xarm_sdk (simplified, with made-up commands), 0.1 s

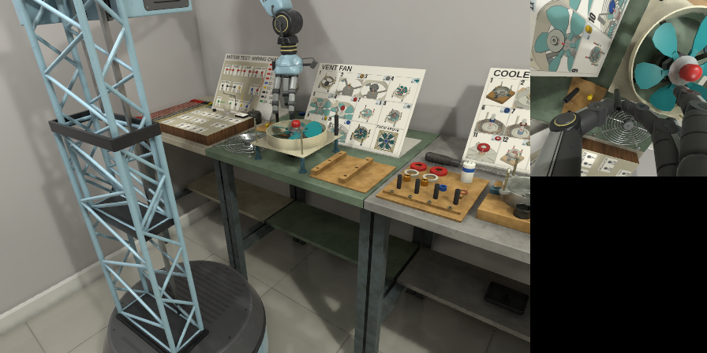R 558 -153 956, -4 -1 -100, -95 -31 4, 9, tips 0 -18 175, 30 95 176, 0 14 178, -30 94 176. Camera -541 -923 1322, 68 58 -45, 61 -79 -8
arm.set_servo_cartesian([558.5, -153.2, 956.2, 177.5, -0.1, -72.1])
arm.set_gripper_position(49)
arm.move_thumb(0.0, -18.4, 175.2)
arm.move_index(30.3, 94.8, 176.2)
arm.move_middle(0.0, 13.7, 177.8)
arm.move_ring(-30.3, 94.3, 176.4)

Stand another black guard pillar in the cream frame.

arm.set_servo_cartesian([558.6, -153.1, 941.1, 177.7, -0.2, -72.1])
arm.set_gripper_position(0)
arm.move_thumb(0.0, -11.9, 172.6)
arm.move_index(30.3, 94.6, 176.3)
arm.move_middle(0.0, 2.6, 173.5)
arm.move_ring(-30.3, 94.0, 176.5)
